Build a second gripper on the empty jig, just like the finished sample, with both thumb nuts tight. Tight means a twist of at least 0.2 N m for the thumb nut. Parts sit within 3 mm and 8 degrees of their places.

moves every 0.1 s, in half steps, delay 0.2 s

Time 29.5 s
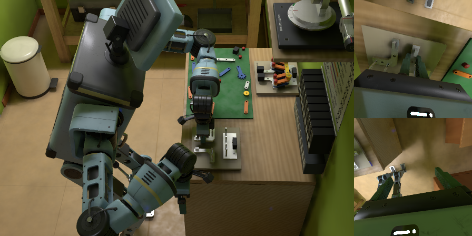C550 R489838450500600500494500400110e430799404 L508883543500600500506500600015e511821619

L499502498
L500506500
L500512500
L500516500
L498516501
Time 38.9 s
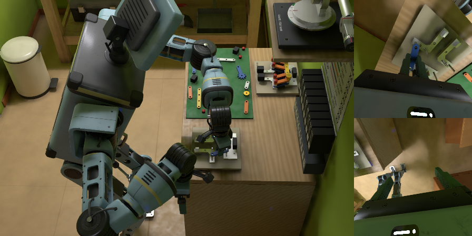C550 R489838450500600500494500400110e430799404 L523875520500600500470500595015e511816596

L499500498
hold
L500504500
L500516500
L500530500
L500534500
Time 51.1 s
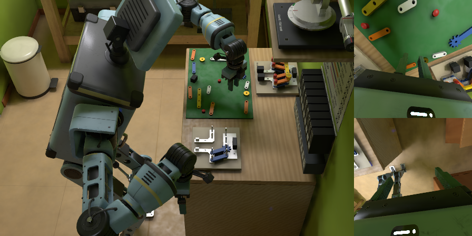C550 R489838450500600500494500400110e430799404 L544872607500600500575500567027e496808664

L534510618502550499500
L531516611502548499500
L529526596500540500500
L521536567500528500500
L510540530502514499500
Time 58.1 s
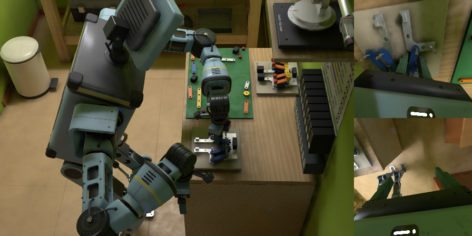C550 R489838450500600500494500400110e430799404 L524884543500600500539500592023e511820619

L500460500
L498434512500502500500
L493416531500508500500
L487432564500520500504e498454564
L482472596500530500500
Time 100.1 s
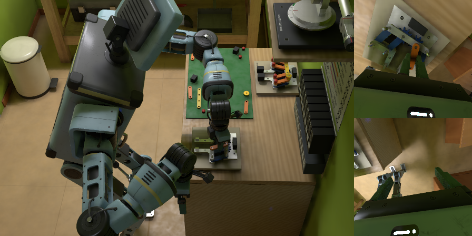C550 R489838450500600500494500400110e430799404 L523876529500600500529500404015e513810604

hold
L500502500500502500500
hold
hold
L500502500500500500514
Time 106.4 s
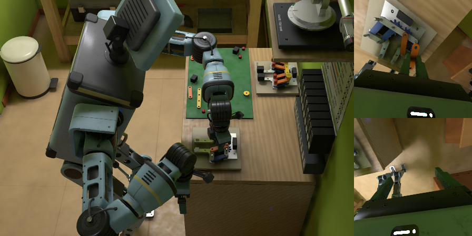C550 R489838450500600500494500400110e430799404 L523868520500600500528500404015e512806596

hold
hold
L502506499
L502510499
L500514500
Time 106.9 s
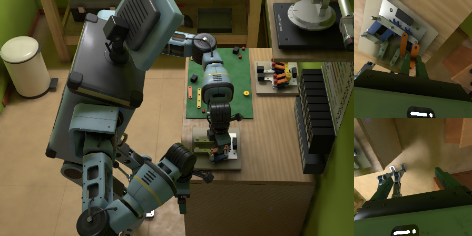C550 R489838450500600500494500400110e430799404 L523870520500600500528500404015e512807596

L500514500
L500510500
hold
hold
L500506500
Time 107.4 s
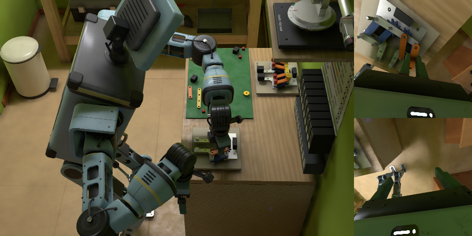C550 R489838450500600500494500400110e430799404 L523873520500600500528500404015e512809596

L500512500
L500516500
L500514500
L500508500
hold
hold
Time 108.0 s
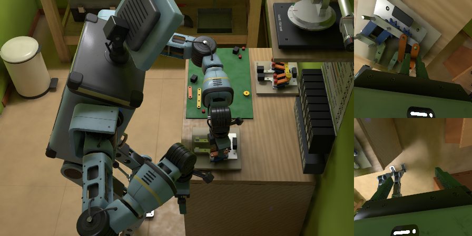C550 R489838450500600500494500400110e430799404 L523876520500600500528500404015e511811595

L500512500
L500522500
L500518500
hold
hold
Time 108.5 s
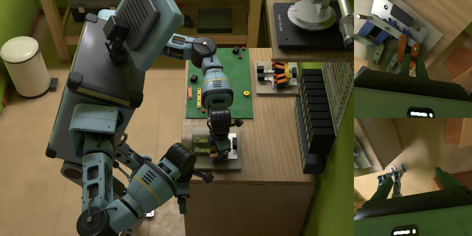C550 R489838450500600500494500400110e430799404 L523878520500600500528500404015e511812595

L500502500500500500515
L500502500500500500508
hold
hold
L500486500
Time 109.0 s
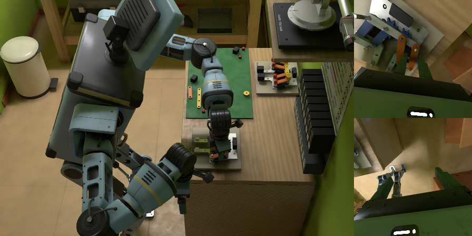C550 R489838450500600500494500400110e430799404 L523880520500600500528500404023e511813595

L500464500
L495448519500492500500
L487442551500480500500
L477458581500468500504
L471486603500458500500
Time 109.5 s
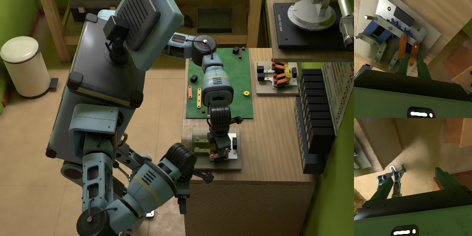C550 R489838450500600500494500400110e430799404 L523873521500600500530500405023e512809597

L468506615500454500500
L467512618501454502500e491498614
L467512618501454502500
L467510618501454502500
L467512618501454502500
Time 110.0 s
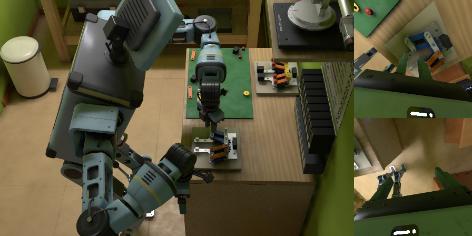C550 R489838450500600500494500400110e429799404 L516868545501600500559499420027e513806625

L465512619501452502500
L467512618501452502500
L467512618503454501500e430498613
L467512618503454501500e419494607
L468510615500454500500e404496603
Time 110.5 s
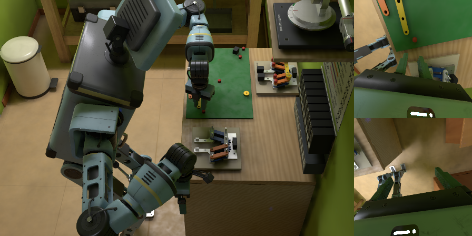C550 R489838450500600500494500400110e429799404 L507871577500600499588500453027e501807657

L471516607500458500500e400500589
L474528593501464502500e408502571
L481536564501474502500
L491540532502488499500
L497532508
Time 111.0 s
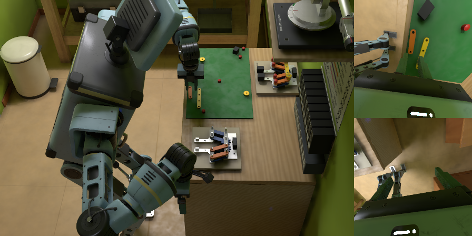C550 R489838451500600500494500400110e430799404 L497876610500600499600500496027e476807683

L498516501
L500504500
hold
hold
L502510499
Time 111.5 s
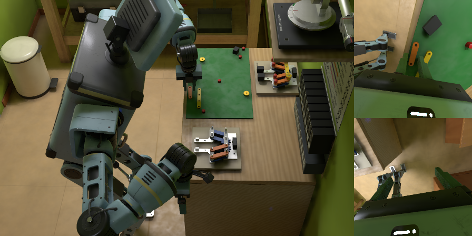C550 R489838450500600500494500400110e430799404 L496883614500600500600500501027e472809685

L502522499
L502526499
L500522500
L500514500
hold
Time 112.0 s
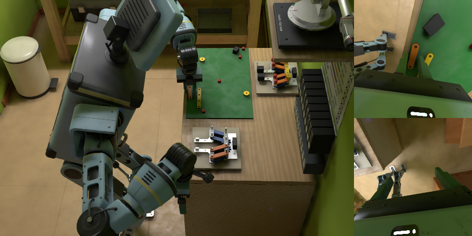C550 R489838450500600500494500400110e430799404 L496887614500600500600500501027e472811684

hold
L500500500500500500473
hold
hold
L500498500
hold
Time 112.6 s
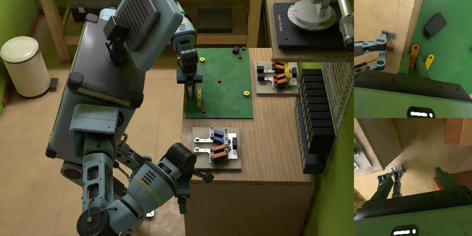C550 R489838450500600500494500400110e430799404 L496888614500600500600500501016e473811684

hold
hold
L503476492500496500500
L509450479500490500500
L523448441500474500500
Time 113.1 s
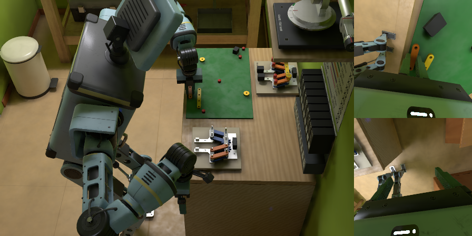C550 R489838450500600500494500400110e430799404 L496887614500600500600500501015e473811684

L536458405500456500500e594496429
L544468387501448502500e606500406
L546474381500446500500e596504397
L543476380500444500500e585506391
L545474379499444498500e572498388
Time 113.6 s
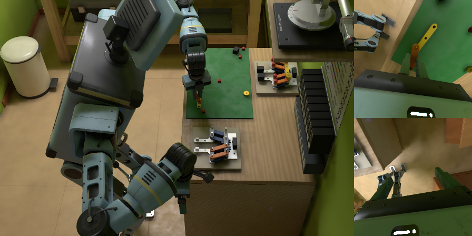C550 R489838450500600500494500400110e430799404 L505876592499600501594500535015e490810670

L546476381499444498500
L546474381499444498500
L546474381498444501500
L546478388497448499500
L536500414499460498500
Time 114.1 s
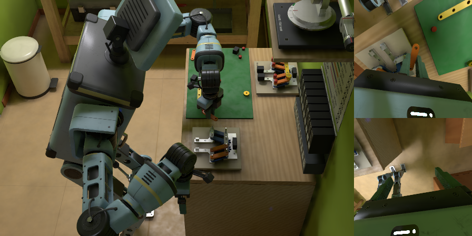C550 R489838450500600500494500400110e430799404 L517869560499600501563500578015e509810639

L524524442499472498500
L511534474499486498500
L504530494
L500518500
hold
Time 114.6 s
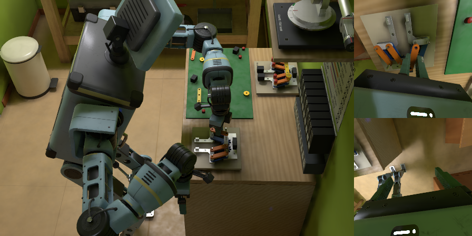C550 R489838450500600500494500400110e430799404 L524872543500600500539500592015e513813619

hold
hold
L501504502
L501510502
L500514500
L499514498
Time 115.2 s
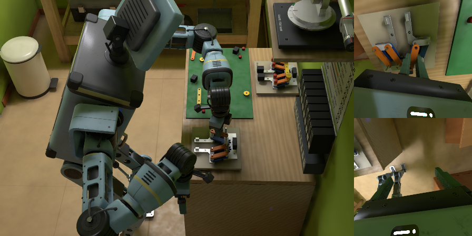C550 R489838450500600500494500400110e430799404 L524873543500600500539500592015e512814619

hold
L500502500
hold
hold
L500512500
L500522500
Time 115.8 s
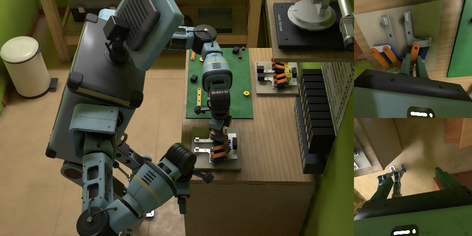C550 R489838450500600500494500400110e430799404 L524876543500600500540500592015e512815619

L500518500
hold
hold
hold
L500500500500500500514
L500500500500500500508
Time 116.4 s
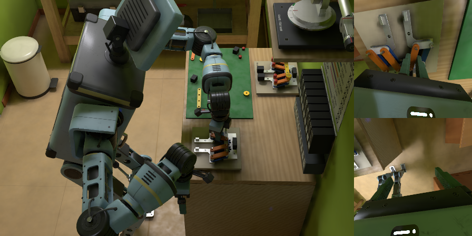C550 R489838450500600500494500400110e430799404 L524879543500600500540500592015e512817618

hold
hold
L500486500
L500458500
L497442523500506500500
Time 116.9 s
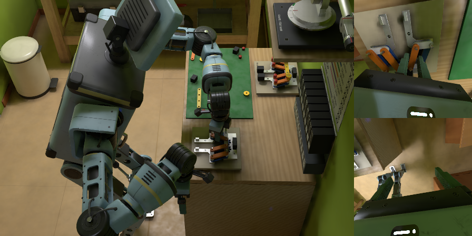C550 R489838450500600500494500400110e430799404 L524879543500600500540500592023e512817618

L491446562500518500500
L486466597501528502504
L482490618501532502500e476482614
L479506626500536500500
L476508629500536500500
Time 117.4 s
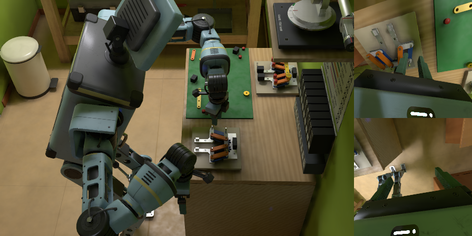C550 R489838450500600500494500400110e430799404 L522867558500600500553500585027e511811631

L476508629501536502500
L476508629501536502500
L477508628501538502500e418484605
L479508628503538501500
L481506627500536500500
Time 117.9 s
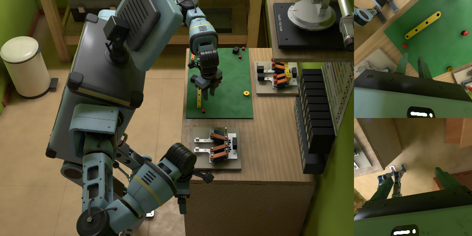C550 R489838450500600500494500400110e430799404 L515869593500600499578500562027e496809664

L479508628500536500500
L479506628500536500500
L477508627503536501500
L477508627503538501500
L479510626500538500500
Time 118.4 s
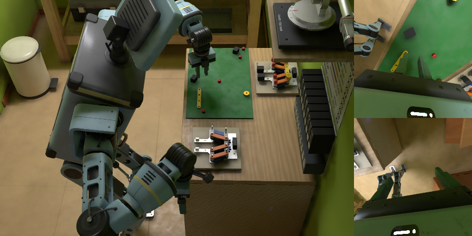C550 R489838450500600500494500400110e430799404 L510871628500600499595500532027e467805688

L481508627500536500500
L481508627500536500500
L483512620502536499500
L482524609502532499500
L485534580500524500500
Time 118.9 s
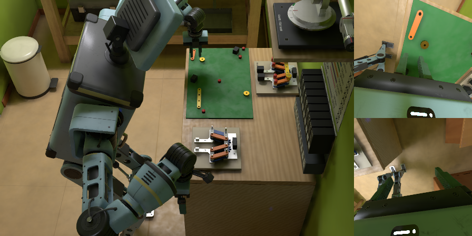C550 R489838450500600500494500400110e430799404 L504874662500600500600500498027e439801696

L493542540500512500500
L500536511
hold
hold
hold
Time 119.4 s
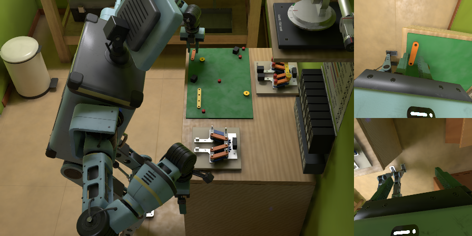C550 R489838450500600500494500400110e430799404 L501883676500600500599500484027e432800696

L500500500
L500502500
L500512500
L500522500
L502526499
L502522499
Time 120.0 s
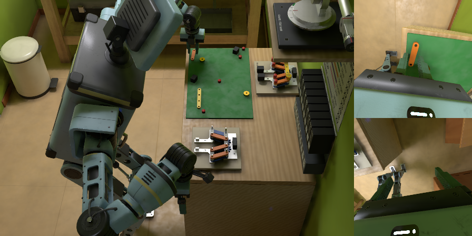C550 R489838450500600500494500400110e430799404 L501884676500600500599500484027e432800696

L500514500
hold
hold
L500498500500500500473
hold
hold
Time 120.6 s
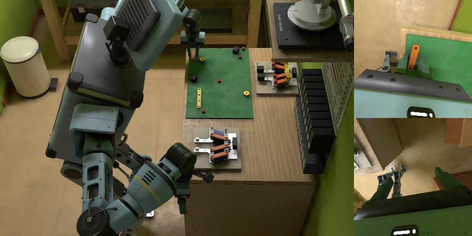C550 R489838450500600500494500400110e430799404 L501888676500600500599500484027e434801696

hold
hold
hold
L500474496
Re500498500 L502450484500496500500e487502501
L508448447500484500500
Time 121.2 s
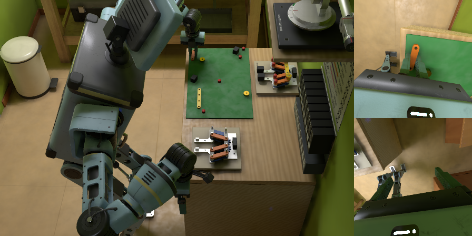C550 R489838450500600500494500400110e430799404 L501888676500600500599500484015e434801696

L516460409500472500500
L520474388501466502500
L522480380501464502500
L521484379500462500500
L521486379500462500500
